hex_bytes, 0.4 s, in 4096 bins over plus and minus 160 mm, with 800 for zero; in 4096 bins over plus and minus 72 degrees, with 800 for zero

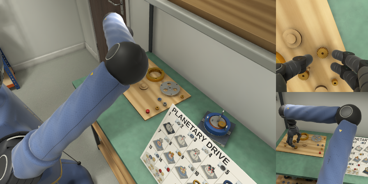R -72 769 900, 0 100 0, -100 0 -8, 40, tips 0 -32 177, 15 30 178, -15 31 178. Base. Camera 844, -1 71 71, 100 2 0

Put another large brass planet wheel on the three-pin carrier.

7F97FA865800800800BD1800800800800800800800800800800800800
